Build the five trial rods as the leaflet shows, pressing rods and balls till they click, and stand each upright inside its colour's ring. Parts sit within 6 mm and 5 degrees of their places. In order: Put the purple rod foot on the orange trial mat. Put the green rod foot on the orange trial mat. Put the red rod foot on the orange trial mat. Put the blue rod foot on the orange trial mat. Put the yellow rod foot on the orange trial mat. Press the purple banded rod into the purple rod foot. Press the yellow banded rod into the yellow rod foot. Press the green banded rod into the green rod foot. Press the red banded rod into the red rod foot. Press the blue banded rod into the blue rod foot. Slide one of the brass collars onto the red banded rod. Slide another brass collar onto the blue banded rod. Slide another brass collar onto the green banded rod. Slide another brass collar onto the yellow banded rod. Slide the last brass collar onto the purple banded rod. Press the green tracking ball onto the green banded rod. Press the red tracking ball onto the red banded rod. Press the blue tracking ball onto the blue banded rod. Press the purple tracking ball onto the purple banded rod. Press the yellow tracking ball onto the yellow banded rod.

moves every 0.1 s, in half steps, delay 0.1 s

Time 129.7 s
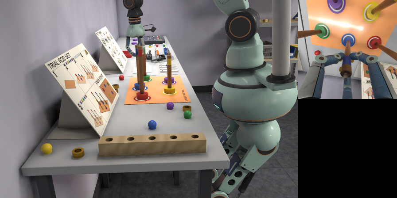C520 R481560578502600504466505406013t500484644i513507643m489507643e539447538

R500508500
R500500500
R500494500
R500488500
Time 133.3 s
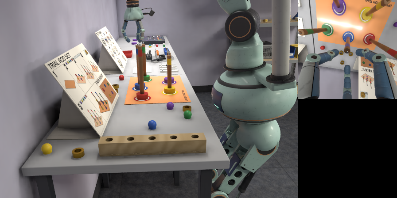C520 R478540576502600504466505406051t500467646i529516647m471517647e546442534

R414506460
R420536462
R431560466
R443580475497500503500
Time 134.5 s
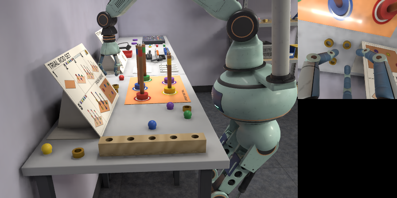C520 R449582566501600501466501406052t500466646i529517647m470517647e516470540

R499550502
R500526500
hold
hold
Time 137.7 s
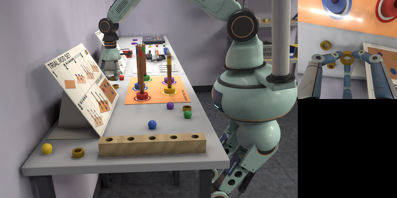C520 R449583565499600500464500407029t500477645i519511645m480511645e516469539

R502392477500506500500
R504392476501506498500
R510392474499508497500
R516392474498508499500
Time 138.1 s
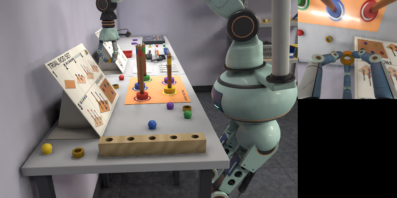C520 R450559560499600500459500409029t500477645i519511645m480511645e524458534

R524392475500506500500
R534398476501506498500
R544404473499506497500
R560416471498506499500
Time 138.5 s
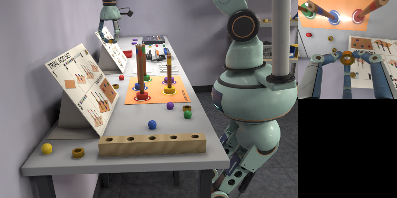C520 R455536555499600501454500411029t500477645i519511645m480511645e535448530

R575432470
R589460467501504498500
R595492462501504498500
R584526463
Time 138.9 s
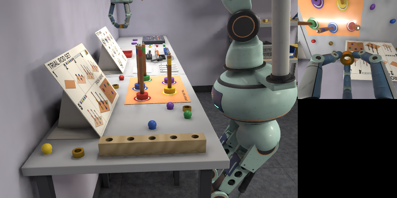C520 R471521548499600500451500413029t500477645i519511645m480511645e553438524

R568552465499502497500
R540558478
R514548490
R503528499
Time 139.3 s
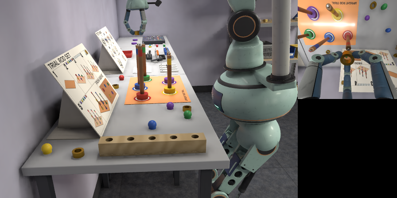C520 R485530541499600500450500414029t500477645i519511645m480511645e563434520

R502508501
hold
R500500500
hold
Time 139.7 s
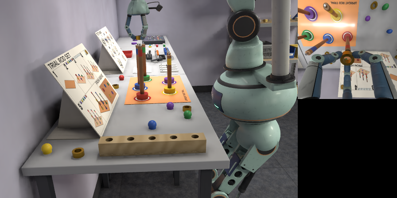C520 R486534541500600500450500414029t500477645i519511645m480511645e562434520

hold
hold
hold
R499512497
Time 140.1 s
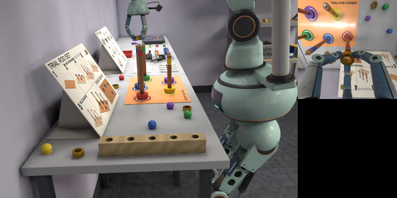C520 R486534541500600500450500414029t500477645i519511645m480511645e562434520

R497524497
R497528497
R498526499
R500520500
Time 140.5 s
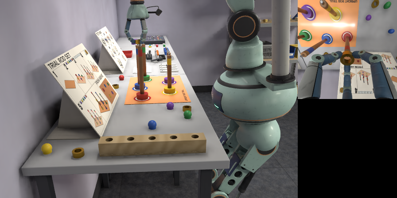C520 R485539540500600500450500414029t500477645i519511645m480511645e560435521

R500516500
R500512500
R500510500
R500506500
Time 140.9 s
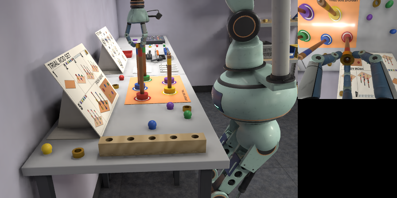C520 R485542540500600500450500414029t500477645i519511645m480511645e558435521

hold
hold
R500510500503500503500t500508497i489493496m511494496
R501520498507500505500t500506498i492495497m508496497
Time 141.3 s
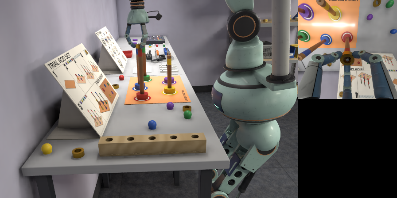C520 R485543540499600500450500414030t500477645i520511645m480511645e558435521

R503526497516500508500t500504498i494496498m506497498
R503526497527500514500t500503499i495497499m504498499
R503526497532500518500t500502499i496498499m503498499
R504526495532500518500t500502499i497499499m502499499
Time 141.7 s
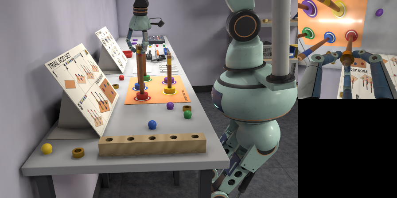C520 R485549540491599515449509414031t500476645i520511646m480512646e559435520

R503526497532500518500
R503528497530500517500t500502499i498498499m502499499
R503530497530500517500
R501530496530500517500t500501499m502499499
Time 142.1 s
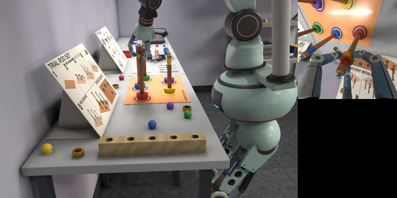C520 R486554540479591536448521417033t500476645i521512646m479512646e560435517

R501540498521500512500t500501500
R500548500i498498499
R500554500t500502500
R500558500
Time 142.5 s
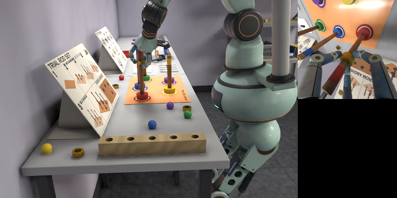C520 R485564539473584547446527420032t500476646i520511645m479512646e552438514

R500560500i498500500
R500558500
R502560501m502498500
R502560501
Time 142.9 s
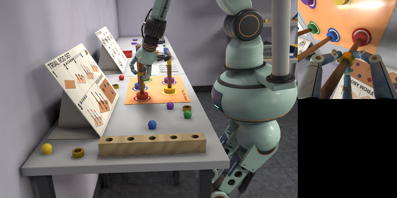C520 R485577539473584547446527420031t500476646i520511646m479512646e540444514

R500558500502500501500
R500554500
R500544500
R500530500
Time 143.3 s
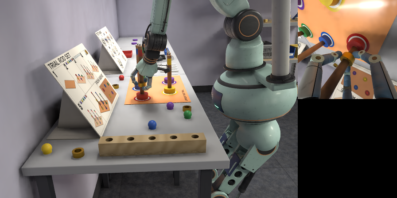C520 R485588539473584548446528420031t500476646i519511646m479512646e528452512

R500522500
R500518500m502498499
R500512500
Ri499498500
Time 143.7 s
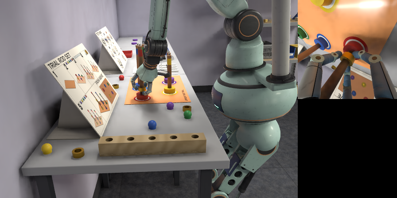C520 R485594539473584548446528420031t500476646i519511645m479512646e523457512

hold
Ri501499501m503498499
Ri501500500m502499499
R500498500t500501500m501500500
R500496500t500499500m499501500
Rt500497500i502501500m497501500
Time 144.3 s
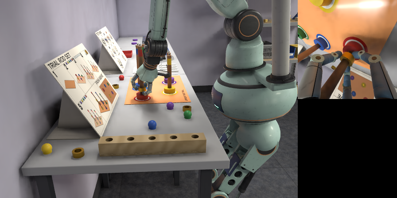C520 R485594539473584547446527420031t500476646i519511645m479512646e523457512

R501496498t500494500i504502500m495502500
R503494497t500493500i509505500m494504500
R503494497i509505500
Ri508505501
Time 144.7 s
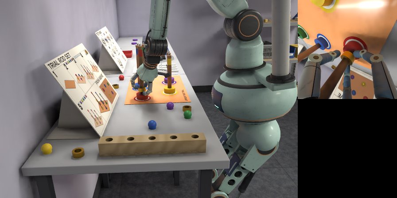C520 R485593539473584547446528420039t500472646i522513646m475513647e524456512

Rt500499501i506504501
Ri505503501
hold
R501498496
R508486484i505503502
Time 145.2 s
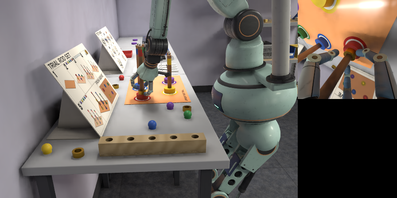C520 R486592539473584547446528420050t500467647i529517646m472516647e524456512

R515472471
R523460461i499499501
R526456458t500499500i497498500m499501500
R522458457i497498499
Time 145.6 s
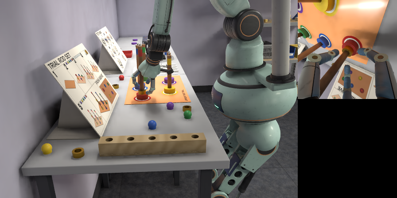C520 R489587533473584547446527420053t500468647i533519648m471516647e530451509

R515466459i498499499
R496474447t500499500
R477478434
R462478418
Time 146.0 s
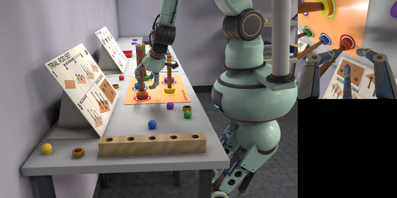C520 R492579523472584548446527420052t500466647i530517647m471517647e538446505

R457478408498500499500
R456476405496500499500
R453474406494500498500
R453474406489500494500
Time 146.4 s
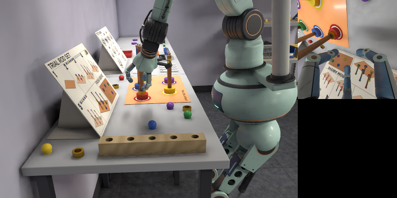C520 R483574504473584547446527420053t500466647i530517647m471517647e539447497

R453474406486500493500
R451474407484500492500
R451476407484500492500
R450480405482498491500
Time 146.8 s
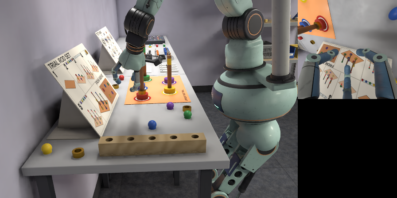C520 R473568483478589539447523418053t500466647i530517647m471517647e537450492

R449486407483498489500
R447492406481500489500
R448500409480500491500
R448510409480500491500
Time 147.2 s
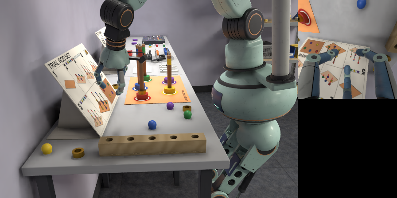C520 R462565462485595527449516416053t500466647i530517647m471517647e531457486

R448520411480500491500
R446532414482500491500
R447542419482500491500
R450554422483500494500
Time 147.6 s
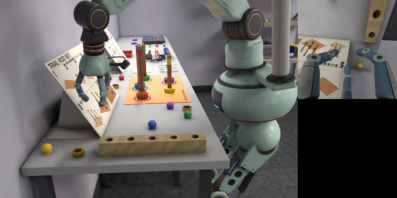C520 R451569442493599514449509414053t500466647i530517647m471517647e521471478

R453566430483500494500
R460576441485500494500
R466582453489500496500
R480572473
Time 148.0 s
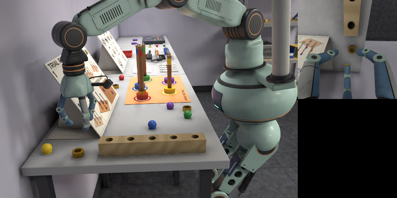C520 R442582426499600503450502413053t500466647i530517647m471517647e512496470

R491558490
R496530501
R499510504
R499502502
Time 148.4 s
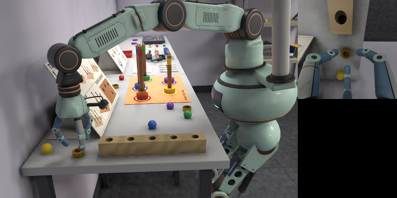C520 R439594422500600501450501413053t500466647i530517647m471517647e510510468

hold
hold
hold
hold
R495514502
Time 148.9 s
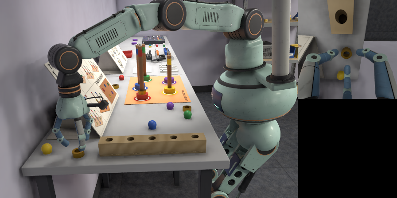C520 R439594422499600500450500413053t500466647i530517647m471517647e510509468

R492528505t500504500i496498500m504498500
R494536504t500505499i495497499m505497499
R497534501t500503500i497498500m503498500
R500528500t500505499i495497499m505497499
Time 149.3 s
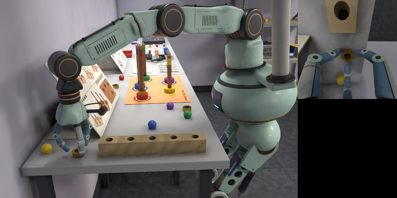C520 R438599423500600500450500413046t500469647i527516646m473516646e509514468

R500522500t500500501i500500501m500500501
R500514500t500499500m499501500
hold
Rt500510500i491495500m508495500
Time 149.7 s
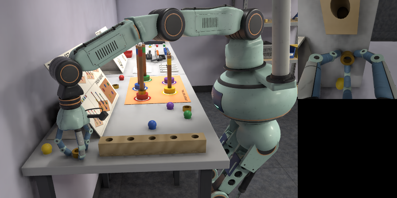C520 R438603423499600500450500413040t500472646i524514646m476514646e509517468

Rt500504499i495497499m505497499
Rt500509497i488494496m512493496
Rt500512495i484491492m516491492
Ri485492493m515492493
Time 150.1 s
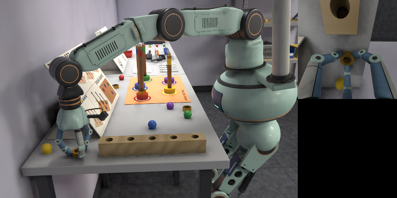C520 R438603423499600500450500413030t500477645i520511645m480511645e509517468

hold
hold
R500484500t500510496m514491493
R503458503
R509428516
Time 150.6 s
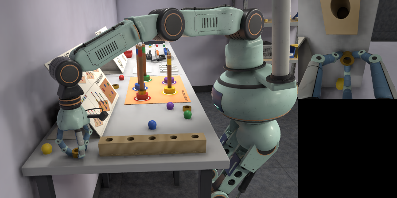C520 R438602423500600501450500413029t500478645i519511645m480511645e509516468

R520412533
R527406548
R534412559
R537418569
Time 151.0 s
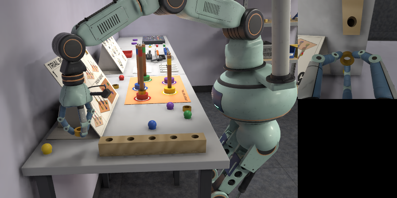C520 R442585429499600500450500413029t500478645i519511645m480511645e512493473

R536424575
R536428577
R536430581
R536432583
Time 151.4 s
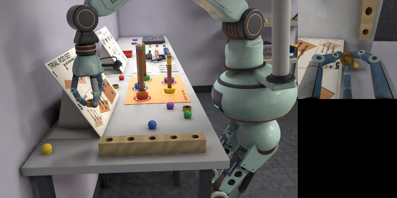C520 R449568445499600500450499413029t500478645i519511645m480511645e519470484

R533436584
R532440586501502498500
R531442590501506498500
R528444591501508498500
